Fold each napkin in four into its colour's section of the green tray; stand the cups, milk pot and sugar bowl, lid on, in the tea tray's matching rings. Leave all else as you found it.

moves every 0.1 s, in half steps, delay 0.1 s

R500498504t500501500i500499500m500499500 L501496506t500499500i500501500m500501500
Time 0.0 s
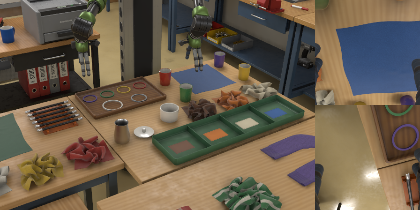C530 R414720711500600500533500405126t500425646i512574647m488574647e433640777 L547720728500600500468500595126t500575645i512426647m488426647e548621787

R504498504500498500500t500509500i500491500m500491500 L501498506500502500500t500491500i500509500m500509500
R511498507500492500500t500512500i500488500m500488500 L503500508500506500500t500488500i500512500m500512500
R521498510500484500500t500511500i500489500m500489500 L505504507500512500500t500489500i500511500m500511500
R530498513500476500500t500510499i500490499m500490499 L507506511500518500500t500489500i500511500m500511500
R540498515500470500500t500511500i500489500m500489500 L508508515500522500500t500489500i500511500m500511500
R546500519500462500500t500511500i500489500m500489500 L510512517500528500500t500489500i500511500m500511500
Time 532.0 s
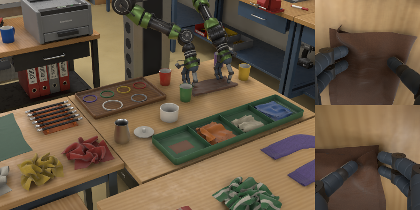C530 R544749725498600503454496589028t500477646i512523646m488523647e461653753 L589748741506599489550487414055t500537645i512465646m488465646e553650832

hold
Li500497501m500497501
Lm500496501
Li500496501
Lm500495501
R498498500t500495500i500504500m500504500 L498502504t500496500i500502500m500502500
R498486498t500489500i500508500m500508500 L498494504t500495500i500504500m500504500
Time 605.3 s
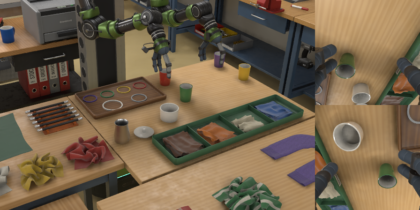C530 R509705669511599489457514589087t500447646i512552647m488552647e427679736 L566706705502599487570489430087t500552646i512448647m488448647e507682793

R549516543508498501500 L590510578504474504500
R549516541508498501500 L588512580504472504500
R547516541506498503500 L588512580504472504500
R549518543506498503500 L590514582504470504500
R552518544506500501500 L595516590504468504500
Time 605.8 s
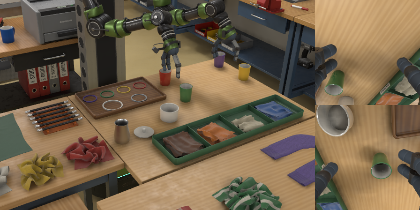C530 R520708678509600495456508589087t500447646i512552647m488552647e433677735 L586708722501599490583494445087t500552646i512448647m488448647e511681794

R554522546506500501500 L600518595502466504500
R556524546506500501500 L602524601502466504500
R554528548506500501500 L600528599502464504500
R547534543506500501500 L589534590502464504500
R538540536506500501500 L574540578502466504500
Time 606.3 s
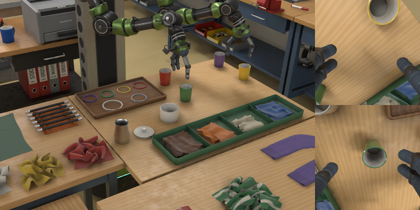C530 R531713687507600499456504590087t500447646i512552647m488552647e441673736 L607713741499600492594498465087t500552646i512448647m488448647e519680795

R527544523506500501500 L551544554502470502500
R514548514 L528548533502476502500
R505550507 L512548515
R500546504 L503546506
R498532502 L498532502
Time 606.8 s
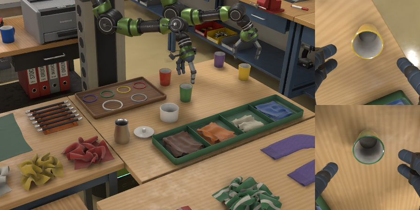C530 R537722692506600503456500590087t500447646i512552647m488552647e445672736 L617722751498600493599501484087t500552646i512448647m488448647e523679796

hold
hold
hold
hold
hold
hold
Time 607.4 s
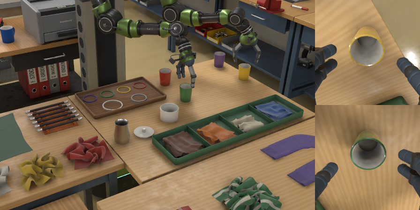C530 R537726692506600503456500590087t500447646i512552647m488552647e445672736 L617726751499600493599500485087t500552646i512448647m488448647e523679796

hold
hold
L498498500
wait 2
R498506500 L498504500
R498514500 L498512500
R496528500 L498526500
R496538500 L496538500
R496546500 L496546500
R498548502 L496548500
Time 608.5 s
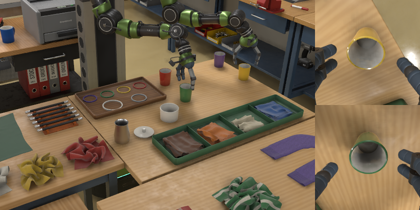C530 R537730692506600503456500590087t500447646i512552647m488552647e445672736 L618730751499600493599500485087t500552646i512448647m488448647e523679796

R498542502 L498540502
R498532502 L496532502
L498518502
hold
hold
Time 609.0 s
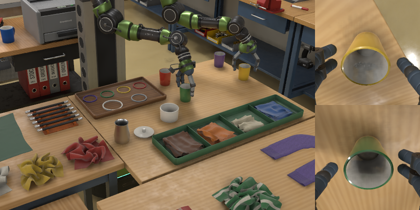C530 R537738692506600503456500590087t500447646i512552647m488552647e445671736 L617738751498600493599501485087t500552646i512448647m488448647e523679796

hold
Rt500503500i500496500m500496500 Lt500497500i500504500m500503500
Rt500511500i500488500m500488500 Lt500489500i500512500m500511500
Ri500488500m500488500 Lt500489500
Rt500511499i500488500m500488500 Lt500489500i500512500m500511500
Rt500511499i500488500m500488500 Lt500489500i500512500m500512500
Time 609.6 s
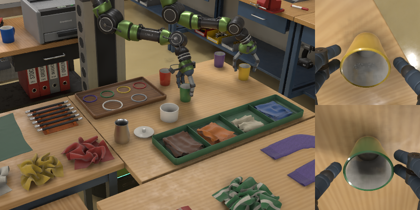C530 R537738692506600503456500590071t500455646i512543647m488543647e445671736 L618738751499600493599500485071t500545646i512457647m488455647e523679796

Rt500512500i500488500m500488500 Lt500488500i500512500m500512500
Rt500501500i500499500m500499500 Lt500493500i500502500m500507500
Rt500503499i500498499m500499499 Lt500499499i500501499m500500499
Rt500509498i500494499m500495499 Lt500494498i500505499m500502499
Rt500513497i500490498m500491498 Lt500489497i500510498m500507498
Rt500511498m500492499
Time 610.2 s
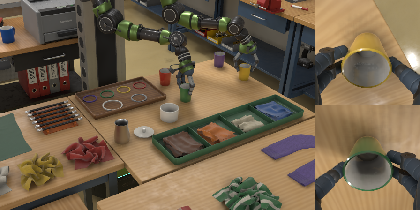C530 R537738692506600503456500590053t500465645i512535646m488534646e445671736 L618738751499600493599500485053t500535645i512465647m488465647e523679796

Rt500513498i500488498m500489499 Lt500487498i500513498m500511499
Ri500487498
hold
Rm500490498 Lm500510498
hold
hold
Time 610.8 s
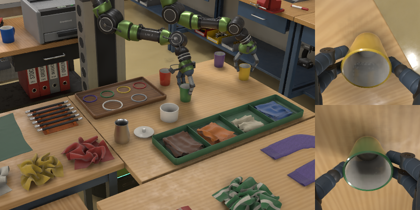C530 R537738692506600503456500590051t500465645i512534646m488533647e445671736 L617738751499600493599500485051t500535645i512466647m488466647e523679796

R498486500 L498484500
R498474502 L498468500
R496458502 L496450500500502498500
R490448503 L490436499500504498500
R474442499 L471424491500508500500
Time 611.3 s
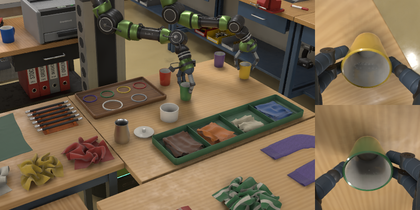C530 R537735692506600503456500590051t500465645i512534646m488533646e445671736 L618735751499600493599500485051t500535645i512466647m488466647e523679796

R455444495 L450416482500512500500
R434450490 L424418469500516500500
R422456487 L407426463500518500500
R416466486 L399442460500518500500
R416476488 L399458460500518502500
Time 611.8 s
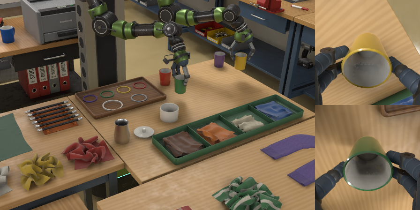C530 R529725691506600503456500590051t500465645i512534646m488533646e437675738 L608720747499600493597499477051t500535645i512466647m488466647e517681797

R416484490 L401474461500520502500
R416488492 L401482461500522502500
R414490492 L401486459500522500500
R412492492 L397488460500522500500
R409492493 L395490460498522500500
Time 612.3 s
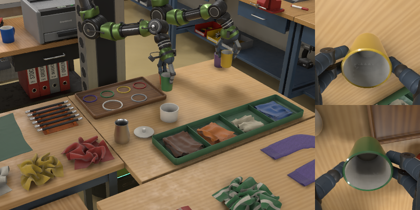C530 R513722689506600503456500590051t500465645i512534646m488533646e425680741 L588714739498600494593500463051t500535645i512466647m488466647e507683800

R409494495 L392490458498522502500
R409494495 L390490458498522502500
R409494497 L390492458500522502500
R409494499 L389494461500524502500
R411494500 L389494461500524500500
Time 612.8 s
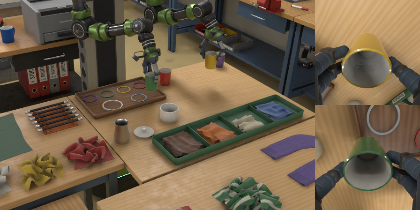C530 R497721687506600503456500590051t500465645i512534646m488533646e412683746 L569713731497600494587500451051t500535645i512466647m488466647e499684805

R414496502 L389494463500522500500
R416496504 L389494463500522500500
R420498505 L389496465498522502500
R427498509 L389496467498522502500
R431498510 L390498471498520502500
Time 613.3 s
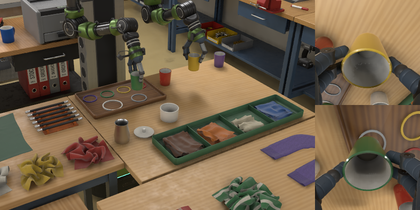C530 R478720687506600503456500590051t500465645i512534646m488533646e400684753 L545712722497600495578499437051t500535645i512466647m488466647e495684809

R433498514 L392498472500518502500
R433500516 L390500475500516500500
R436502518 L389504477500514500500
R436504520 L387506481500514500500
R436504522 L387506483500514502500
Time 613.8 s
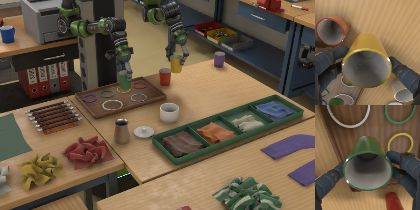C530 R465720690506600503456500590051t500465645i512534646m488533646e391683761 L524712717496600495569500428051t500535645i512466647m488466647e495684812

R436506524 L386508487500514502500
R438506523 L386510487498514502500
R444508523 L386512489498514502500
R448508524 L386514491500514502500
R452510522 L388516493500514502500
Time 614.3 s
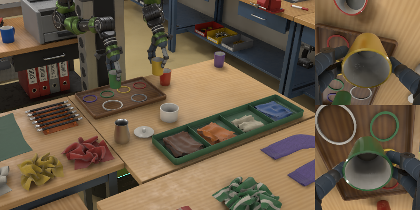C530 R453722693506600503456500590051t500465645i512534646m488533646e384681771 L503714714495600496563500422051t500535645i512466647m488466647e495684812

R458510523 L388518493500514500500
R466512520 L391518495500512500500
R472512517 L391522495500512500500
R478514517 L389530497
R484516514 L389540499500506502500
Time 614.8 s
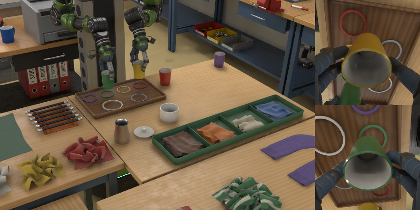C530 R444724698506600503456500590051t500465645i512534646m488533646e380678778 L479718711495600496555500416051t500535645i512466647m488466647e495684809

R489520511 L407548501498504502500
R493524509 L436550500
R497528506 L464550502
R498530504 L484544502500502502500
L494530503
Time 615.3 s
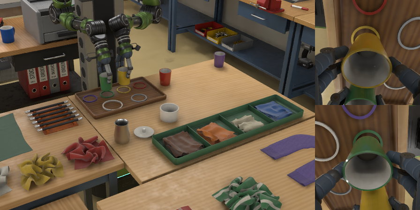C530 R442729699506600503456500590051t500465645i512534646m488533646e378677781 L462728711495600496552499415051t500535645i512466647m488466647e493684805

R500512502
hold
hold
hold
hold
hold
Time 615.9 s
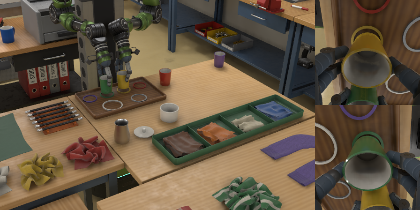C530 R442732699506600503456500590051t500465645i512534646m488533646e378677781 L461732711494600496552500414051t500535645i512466647m488466647e493684806

L502500502
R502498502 L504500504
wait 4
R500500504 L500500502
R500502504 L500502502
R500504504 L498504504
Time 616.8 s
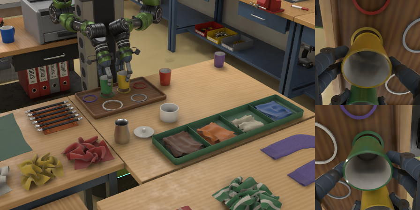C530 R442732699506600503456500590051t500465645i512534646m488533646e378677781 L462732711494600496552500414051t500535645i512466647m488466647e493684806

R500506504 L498506504
R498506504 L498506504
R498506504 L500506502
R500506502 L500506502
R500506502 L500506502
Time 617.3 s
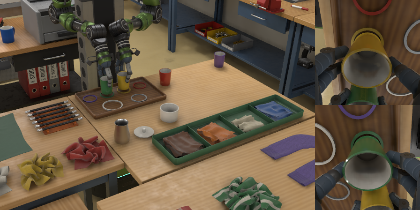C530 R442733700506600503456500590051t500465645i512534646m488533646e377677781 L462733712494600496552500414051t500535645i512466647m488466647e494684806

R500506502 L500506502
R500506502 L500506502
R500506502 L500506502
R500506502 L500508502
R500506502 L500508502
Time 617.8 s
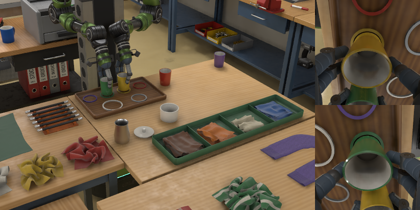C530 R442735700506600503456500590051t500465645i512534646m488533646e377677781 L462735711494600496552500414051t500535645i512466647m488466647e494684806

R500506502 L500506502
R500506502 L500506502
R500506502 L500506502
R500506502 L500506502
R500506502 L500506502
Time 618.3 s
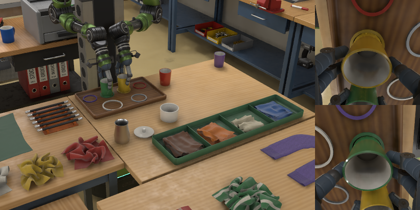C530 R442736700506600503456500590051t500465645i512534646m488533646e377677781 L462736711494600496552500414051t500535645i512466647m488466647e494684806

R500508502 L500506502
R500498502 L500498502
hold
hold
hold
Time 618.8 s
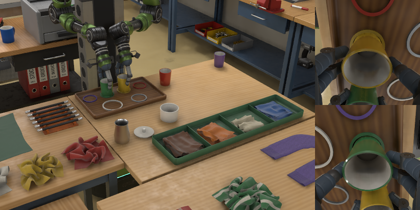C530 R442736700506600503456500590051t500465645i512534646m488533646e377677781 L462737712494600496552500414051t500535645i512466646m488466646e494684806

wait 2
Rt500508499i500493499m500494499 Lt500492499i500507499m500505499
Rt500501500i500499500m500499500 Lt500499500i500501500m500501500
Rt500499500i500501500m500501500 Lt500501500i500499500m500499500
Rt500498500i500503500m500503500 Lt500502500i500497500m500498500
Rt500497500i500504500m500504500 L500500502t500503500i500496500m500496500
Rt500494500i500506500m500507500 Lt500506500i500494500m500493500
Rt500487500i500511500m500513500 Lt500512500i500489500m500488500
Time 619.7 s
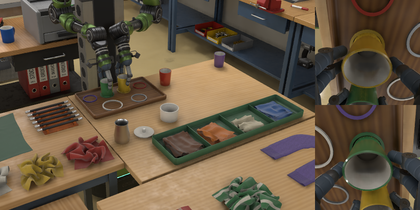C530 R442736700506600503456500590058t500462645i512537646m488536646e377677781 L462736711494600496552500414058t500538645i512463647m488463646e494684806

Rt500490500i500510500m500511500 Li500490500
hold
hold
hold
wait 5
R500484502 L500484502t500503500i500497500m500497500
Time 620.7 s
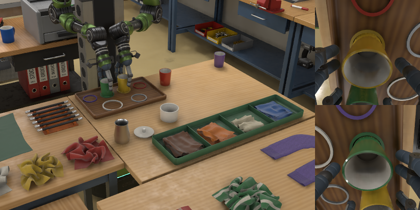C530 R442736700506600503456500590079t500451645i512548647m488548646e377677781 L462737712494600496552500414080t500549645i512452647m488452646e494684806

R500468502 L500468502
R500448502 L500446502m500497500
R498434500 L504432502
R490430487500506500500 L523424503
R481432472500512502500 L545424505
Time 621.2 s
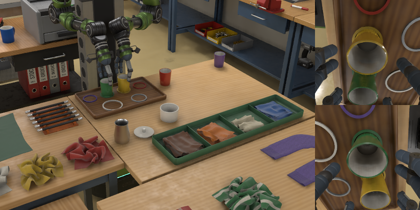C530 R442728700506600503456500590079t500451645i512548647m488548646e377677781 L462728712494600496552500414085t500552645i512450647m488450646e493684806

R468442453500518504500 L576434513
R457452439500520504500 L599446521500498500500
R450464433500520504500 L608464532500492498500
R448472436500522504500 L605478540500486498500
R447478440498522504500 L600488547500482498500
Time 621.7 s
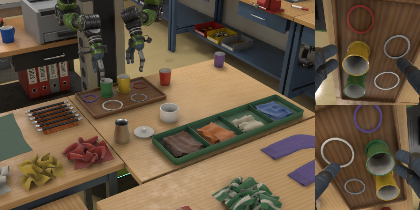C530 R435718689505600503467499594079t500451645i512548647m488548646e385679779 L478717715494600496554500416085t500552645i512450647m488449646e496684811

R445480442498522502500 L597492551500478498500
R443482444498522502500 L597494555500476498500
R443484444498522504500 L599496557500476498500
R443486446498522504500 L602496559500476500500
R443488446498522504500 L602498559500476500500
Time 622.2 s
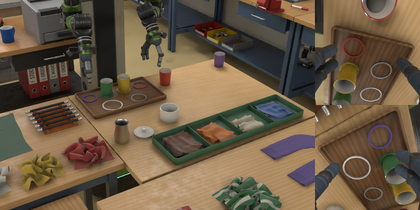C530 R424715678504600502482499598079t500451645i512548647m488548646e393681774 L498716725495600495566500424085t500552645i512450647m488449646e496683823

R443488446498524504500 L602498561500476498500
R441490446498524504500 L602498561500476498500
R439490447498522504500 L602498563502476498500
R440492449498522504500 L602496563500476498500
R440492451498522502500 L602498563502474498500
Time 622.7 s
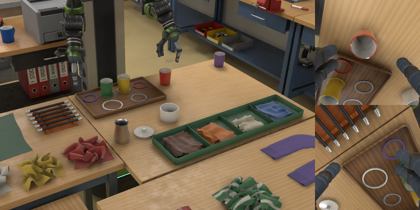C530 R413713667502600501497499600079t500451645i512548647m488548646e398683766 L519715736495600494577500436085t500552645i512450647m488449646e491681832

R440492451498522502500 L602498563500474498500
R440494451498522502500 L600500563500474498500
R440494453498522502500 L598500565500474498500
R440494453500520502500 L598500567502472498500
R440494453500520502500 L597500569502470498500
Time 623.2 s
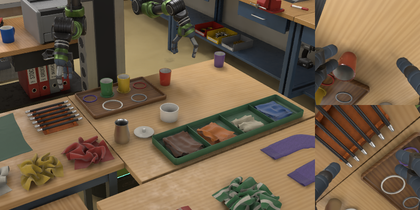C530 R402712658501600500511500599079t500451645i512548647m488548646e400684756 L537715747496600493586500449085t500552645i512450647m488449646e482680832

R438494453500520502500 L597502573502468498500
R438496455500520502500 L596502577500468498500
R438494455498520500500 L594504582500470498500
R441496457498520500500 L592504582500470498500
R441496457498520500500 L590506582502470498500
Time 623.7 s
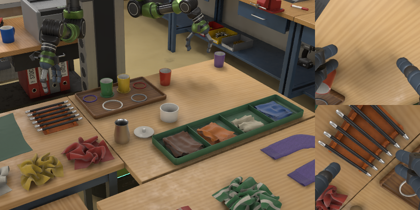C530 R389711647501600500526500597079t500451645i512548647m488548646e400684746 L558716763498600493595500470085t500552645i512450647m488449646e477681825

R441496459500518502500 L588506582502468500500
R441496461500518502500 L586508581502468500500
R443496462500518502500 L584508579502468500500
R443496464498520500500 L581510575502468498500
R446496466498520500500 L577514570502470498500
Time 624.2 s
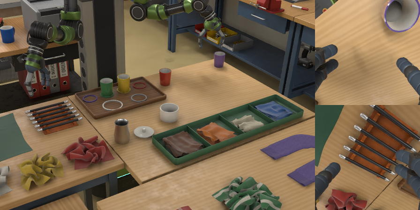C530 R377711638500600500538499592079t500451645i512548647m488548646e398683736 L576717779499600493600500491085t500552645i512450647m488449646e480683816

R450498472498516500500 L568526561502470498500
R459498475500512500500 L556540552502474500500
R468498482500508500500 L545544539502478500500
R476496487500506500500 L532540529500484500500
L520526518500490498500
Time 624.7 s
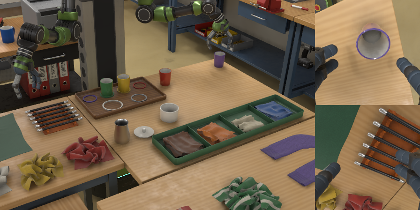C530 R369710633501600500547500588079t500451645i512548647m488548646e395681729 L588724789500600493600500510085t500552645i512450647m488449646e487684811

hold
hold
hold
hold
L498508502
L500516502
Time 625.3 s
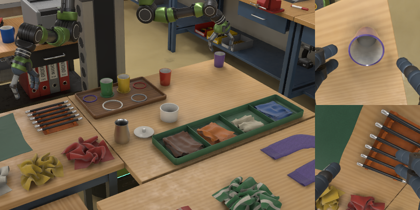C530 R368710632501600500548500588079t500451645i512548647m488548646e395681728 L590726791502600493599499513085t500552645i512450647m488449646e488684811

L500530502
L500540502
L500546502
L500548502
L500542502
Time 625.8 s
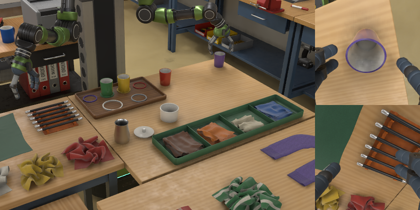C530 R368710632501600500548500588079t500451645i512548647m488548646e395681728 L590731791501600493599499513085t500552645i512450647m488449646e488684811

L500532502
L500520502
hold
hold
hold
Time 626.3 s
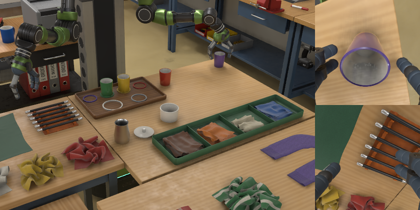C530 R368710632501600500548500588079t500451645i512548647m488548646e395681728 L590738790501600493599499513085t500552645i512450647m488449646e487684811

hold
Lt500492500i500508500m500509500
Lt500488500i500512500m500512500
Lt500488500i500512500m500512500
Lt500488500i500512500m500512500
Lt500488500i500512500m500512500
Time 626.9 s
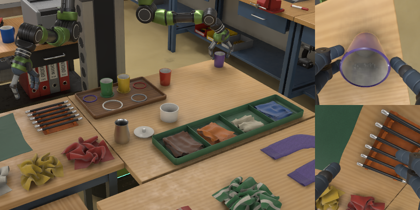C530 R368710632501600500548500588079t500451645i512548647m488548646e395681728 L590738790502600493599499513066t500542646i512459647m488459646e487684811

Lt500498500i500501500m500501500
Lt500495499i500503499m500504499
Lt500490498i500507499m500507499
Lt500487497i500510498m500510498
hold
Lt500487497i500511498m500512498
hold
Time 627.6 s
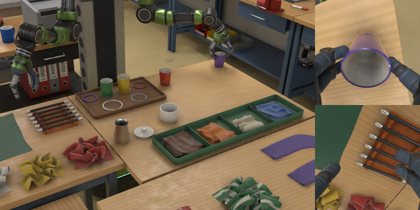C530 R368710632501600500548500588079t500451645i512548647m488548646e395681728 L590738790501600493599499513052t500534645i512466646m488465646e487684811

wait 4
L498486502
L498470502
L498450500500502500500
L494436497500504500500
L480426482500510500500
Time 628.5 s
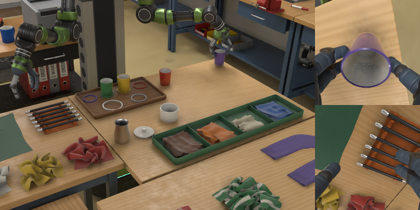C530 R368710632501600500548500588079t500451645i512548647m488548646e395681728 L590734790502600493599499512052t500534645i512466646m488465646e487684811

L460422464500514500500
L437426445500518500500
R498500502 L421432431500520502500
L414444421500520502500
L412456420500522502500
